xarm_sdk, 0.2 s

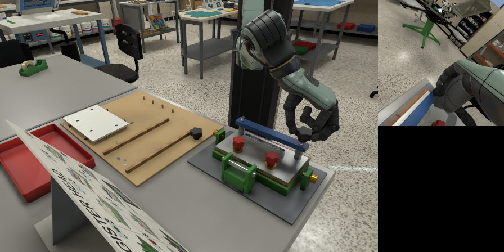R 521 314 1046, 0 0 -100, -9 100 0, 30, tips 20 31 148, 30 80 150, 8 81 149, -13 51 68. Base. Camera 1106 341 1399, -72 -45 -54, -51 86 -3
arm.set_servo_cartesian([521.0, 313.7, 1046.4, 179.9, 0.1, -174.7])
arm.set_gripper_position(222)
arm.move_thumb(20.0, 30.9, 148.1)
arm.move_index(30.3, 79.6, 149.5)
arm.move_middle(8.4, 80.8, 149.4)
arm.move_ring(-13.5, 50.7, 68.0)
base.move(0.0, 0.0, 0.0)

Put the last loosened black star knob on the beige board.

arm.set_servo_cartesian([521.0, 313.5, 1051.0, 179.8, 0.2, -174.7])
arm.set_gripper_position(115)
arm.move_thumb(20.4, 44.2, 145.1)
arm.move_index(29.6, 75.2, 148.4)
arm.move_middle(8.1, 73.7, 147.0)
arm.move_ring(-13.5, 50.8, 68.0)
